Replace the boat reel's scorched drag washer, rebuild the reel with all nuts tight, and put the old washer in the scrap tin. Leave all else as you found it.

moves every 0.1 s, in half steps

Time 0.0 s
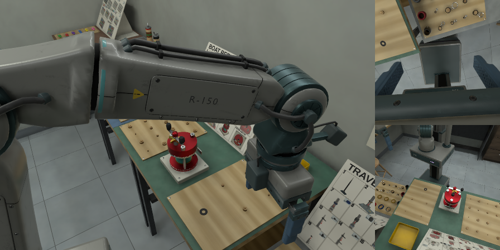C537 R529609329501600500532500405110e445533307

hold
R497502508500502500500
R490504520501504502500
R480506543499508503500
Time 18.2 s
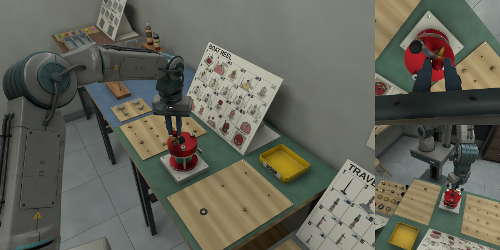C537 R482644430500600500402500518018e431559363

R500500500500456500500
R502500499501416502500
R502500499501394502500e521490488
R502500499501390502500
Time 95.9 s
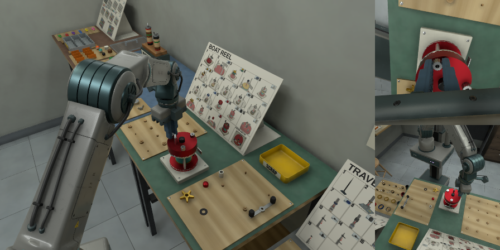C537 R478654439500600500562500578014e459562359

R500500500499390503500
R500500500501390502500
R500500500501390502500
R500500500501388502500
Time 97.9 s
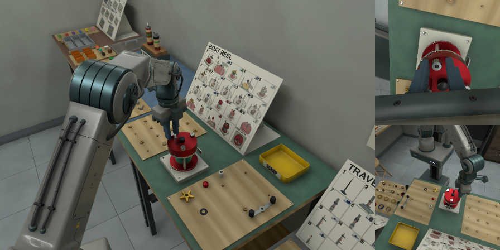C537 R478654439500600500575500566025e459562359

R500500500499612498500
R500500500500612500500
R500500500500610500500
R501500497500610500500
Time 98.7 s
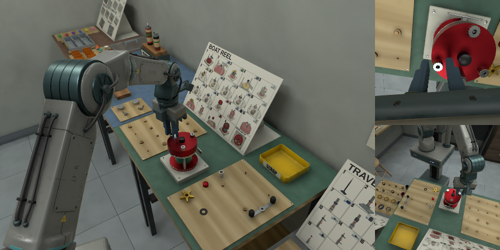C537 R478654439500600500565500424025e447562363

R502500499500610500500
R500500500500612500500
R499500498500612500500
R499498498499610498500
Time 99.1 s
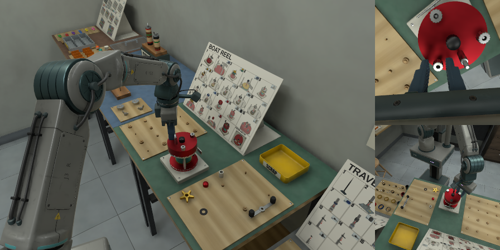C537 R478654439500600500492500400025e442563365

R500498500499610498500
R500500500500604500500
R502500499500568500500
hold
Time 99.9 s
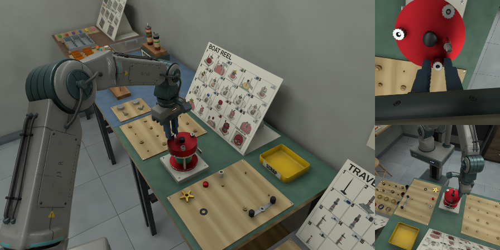C537 R478654439500600500430500428015e437564367

hold
hold
R500498500500492500500
R500498500500456500500e504498498
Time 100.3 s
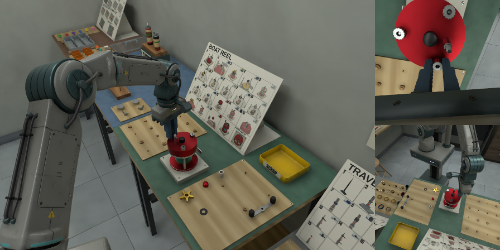C537 R478654439500600500434500425014e437564367

R502498499500418500500
R502498499501398502500
R502498499501392502500
R500498500501392502500
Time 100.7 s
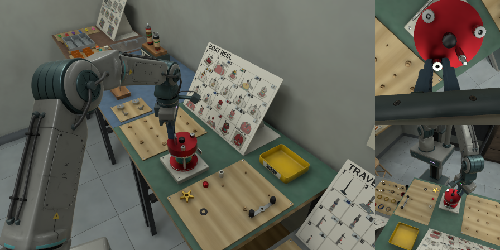C537 R478654439500600500500500400014e441563365

R500498500500392500500
R500498500500392500500
R500498500501392502500
R500500500501392502500
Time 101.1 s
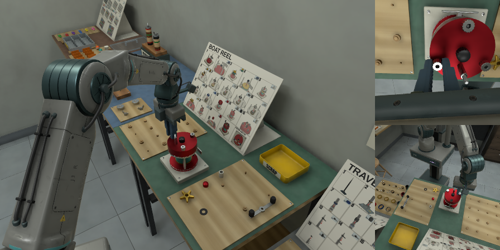C537 R478654439500600500569500428014e447562363

R501500502501392502500
R501500502501392502500
R501500502501392502500
R499500503501392502500e519500493
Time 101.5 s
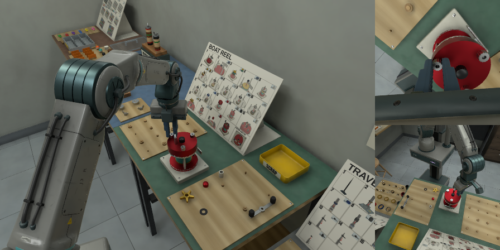C537 R478654439500600500600500496014e453562361

R498500501501392502500
R498500501501392502500
R498500501501392502500
R498500501501392502500
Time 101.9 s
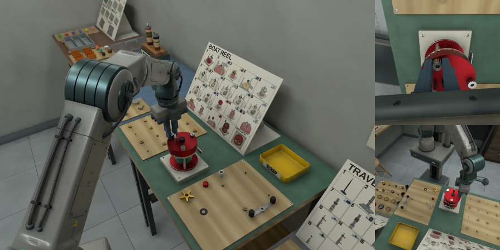C537 R478654439500600500575500566014e457562360

R498500501501392502500
R498500501501392502500
R498498501501392502500
R497498499501392502500
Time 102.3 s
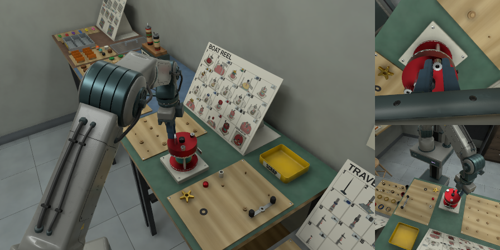C537 R478653439500600500508500600014e463563358

R497496499501392502500
R497494499501392502500
R497492499499392503500
R499490498499392503500
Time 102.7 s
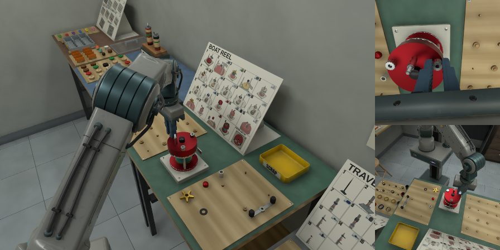C537 R478652439500600500437500578014e469565356

R499488498501400502500
R502492499500436500500
R500498500500474500500
hold
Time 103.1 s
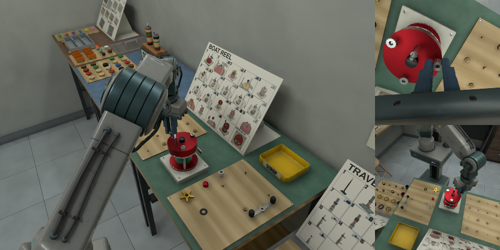C537 R478651439500600500412500548014e472566355

hold
hold
hold
R500488500
R501476497
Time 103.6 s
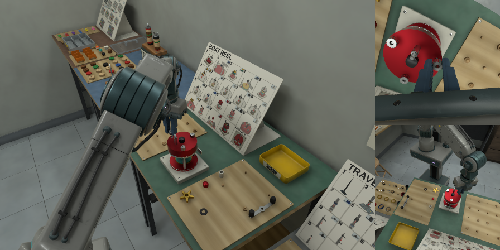C537 R478649439500600500412500548014e472566355

R499462498
R501458497500502500500
R509458496500514500500
R521464488500532500500
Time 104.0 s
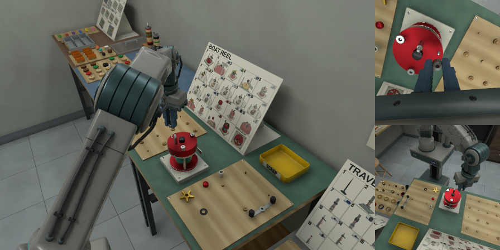C537 R479641438500600500416500554014e471563353

R537480476500560500500
R552496464499586498500
R559510457499602498500
R563520455500606500500e496484482
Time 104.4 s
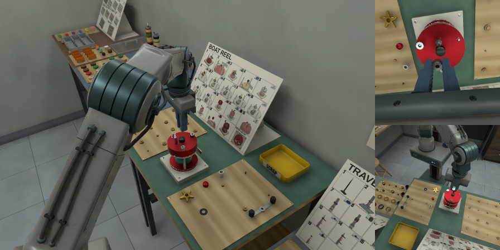C537 R489641431500600500462500593014e471559348

R563532455500606500500
R564540457499608498500
R564544457497608499500
R564546457500608500500
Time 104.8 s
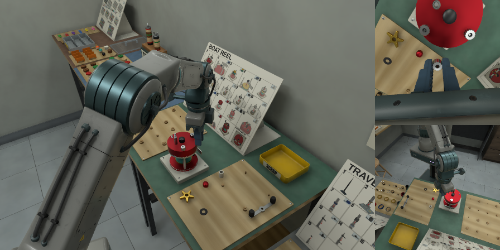C537 R503649422500600500537500593014e471558346

R565546454500608500500
R565546454499608498500
R564546457499608498500
R562546457499608498500
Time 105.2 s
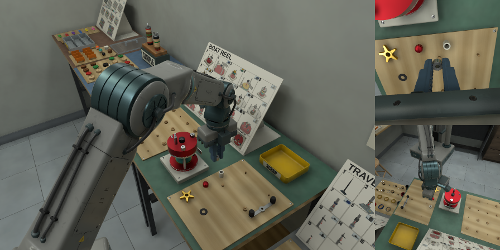C537 R516659413500600500591500541014e473560347

R560542458499602498500
R555540461500594500500
R546538467500578500500
R536536474500562500500
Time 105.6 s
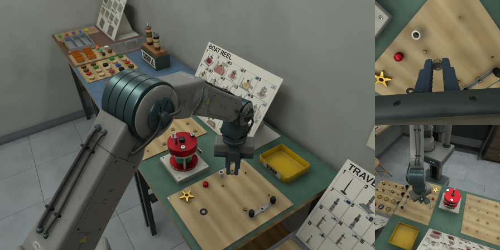C537 R526667405500600500598500480014e476563348

R525534482499544498500
R515534490499528498500
R506538495500514500500
R504542498
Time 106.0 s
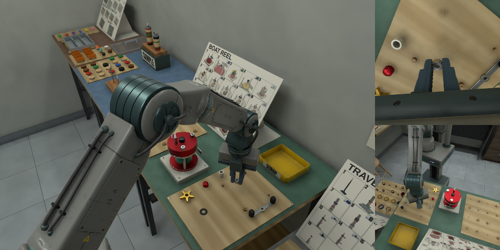C537 R529675403500600500593500463014e478566351

R502538499e505518515
R499532498
R498522501
R498514501
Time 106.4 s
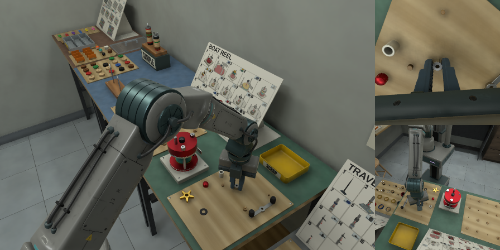C537 R529681403500600500593500463014e479570353

R500506500
hold
hold
R500502500500500500514
R500500500500500500511
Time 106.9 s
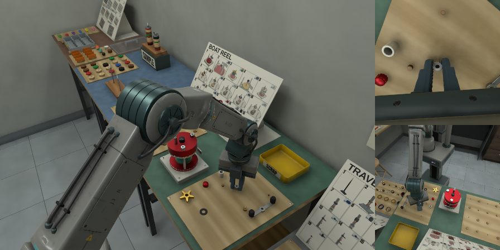C537 R529681403500600500593500463023e479570353

hold
R500494500
R500488500
R500480500
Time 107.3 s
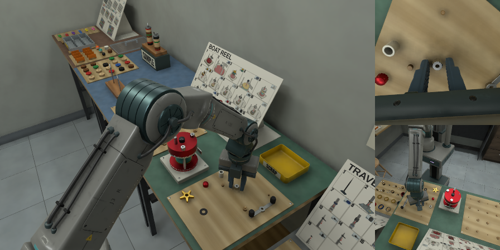C537 R529680403500600500593500463025e479569353

R500470500
R498464501500502500500
R493458508500518500500
R484454517500540500500
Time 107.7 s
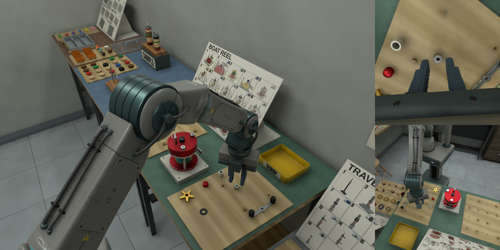C537 R529673404500600500591500459025e477566351

R470452530498570501500
R462454540497594499500
R456458547499606498500
R454460548499610498500
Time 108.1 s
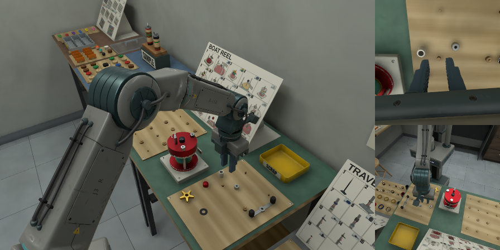C537 R521664411500600500552500415025e467564356

R455460546500612500500
R456462547500610500500
R456464547500610500500
R453462546499610498500
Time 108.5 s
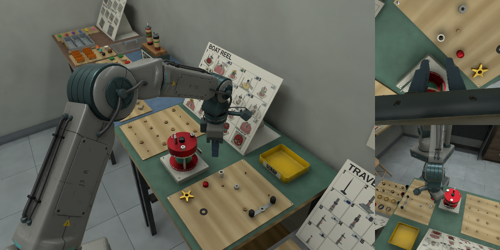C537 R512656421500600500477500403025e457564361

R453464546499610498500
R453466546500610500500
R456470547500610500500
R459474544500606500500e456522529
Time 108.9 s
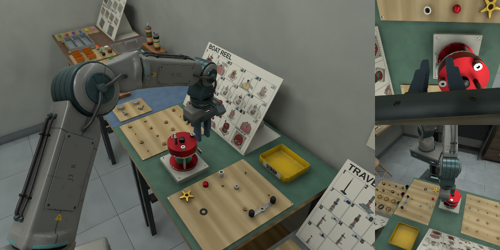C537 R503649431500600500415500447025e447566366

R463484539500592500500
R469496532500574500500
R479510521500552500500
R488520512500534500500
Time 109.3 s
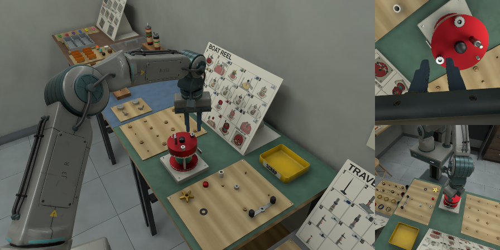C537 R496648437500600500400500499025e441570371

R494526505500516500500
R498528501500506500500
R500522500
R500516500
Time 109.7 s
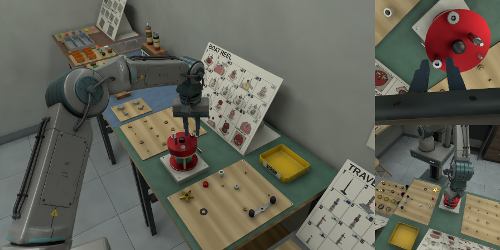C537 R495653438500600500400500507025e441572373

R500508500
R499504498
hold
hold
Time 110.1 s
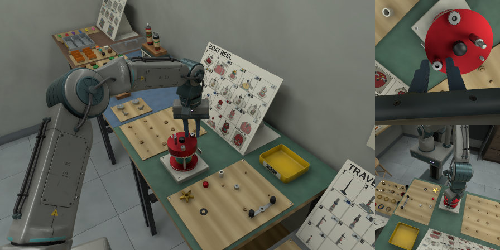C537 R495654438500600500400500506025e440573373

R500500500500500500475
hold
hold
hold
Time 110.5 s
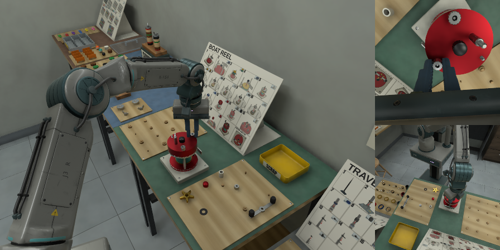C537 R495654438500600500400500506015e441573373

R500500500500492500500
R500500500500456500500
R502500499500416500500
R502500499501394502500
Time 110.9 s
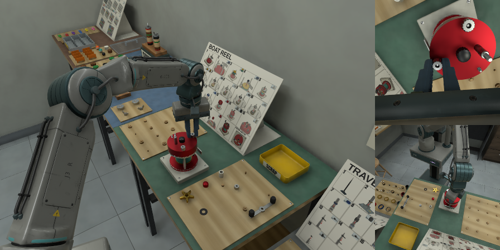C537 R495654438500600500405500468014e442572372

R502500499501390502500
R502500499501390502500
R502500499501388502500
R502500499501388502500
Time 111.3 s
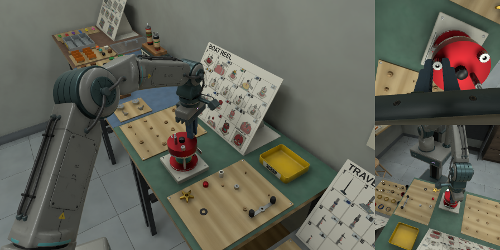C537 R495654438500600500456500410014e447569369

R502500499501390502500
R502500499500390500500e518496491
R503500501500390500500
R503500501501388502500
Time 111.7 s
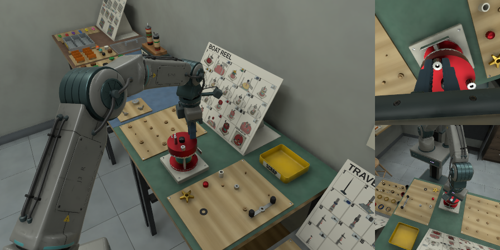C537 R495654438500600500532500405014e451568367

R503500501501388502500
R503500501501390502500
R503500501502390499500
R501500502503390501500
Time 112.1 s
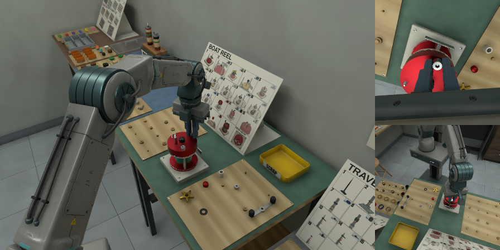C537 R495654438500600500590500456014e457567364

R501500502501388502500
R501500502501388502500
R501500502501390502500
R501500502501390502500
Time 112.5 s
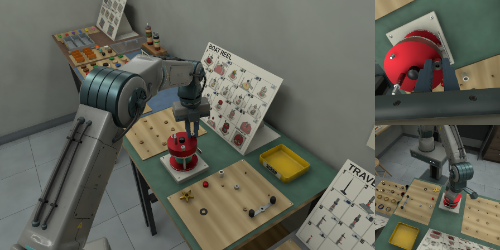C537 R496654438500600499595500532014e462567362

R501500502501390502500e520500491
R501500502501388502500
R501500502501388502500
R499500503502388504500
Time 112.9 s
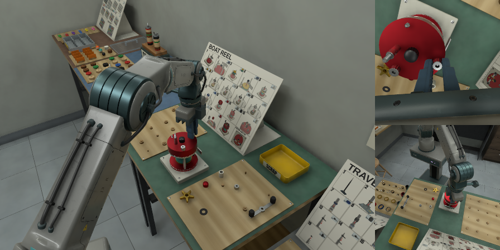C537 R496654438501600500544500590014e467567360

R499500503502390504500
R498500501501390502500
R498500501501390502500
R498500501501388502500
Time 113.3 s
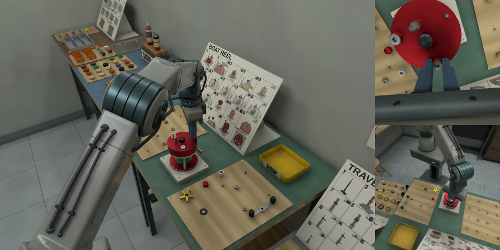C537 R496654438500600500468500595014e472569358

R498500501501396502500
R500500500501432502500
hold
hold
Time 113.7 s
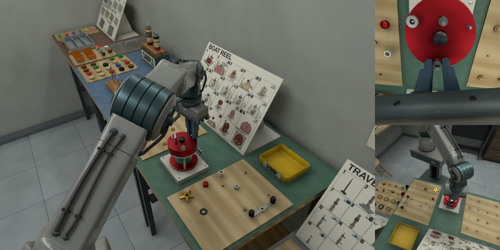C537 R496654438500600500434500575014e476570356

hold
R500500500500544500514
R500500500500588500511
R500498500500610500500
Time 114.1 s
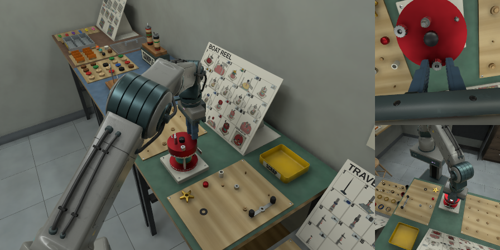C537 R496654438500600500467500594025e474569357

R500498500500610500500
R500500500500610500500
R500500500499610498500e468494513
R501500497497612499500
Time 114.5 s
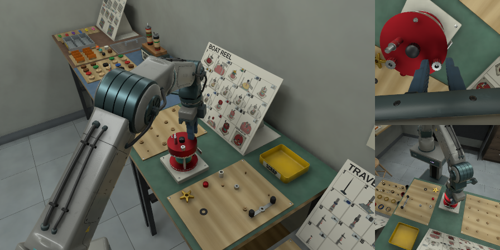C537 R496654438500600500543500590025e469568359

R499498498499612498500
R500500500500612500500
R500500500500610500500
R500500500500610500500
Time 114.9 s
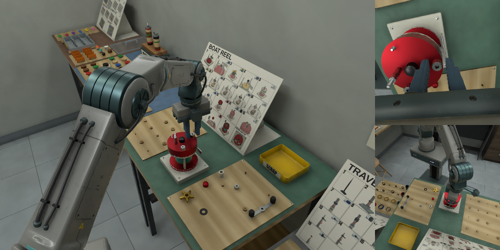C537 R496654438500600500594500533025e463567361

R500500500499610498500
R500500500499610498500
R500500500500610500500
R502500499500612500500
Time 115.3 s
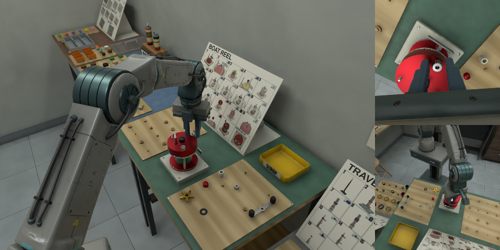C537 R496654438500600500590500457025e459567363

R499498498500612500500
R498500501499610498500e470504516
R500500500499610498500
R500500500500610500500
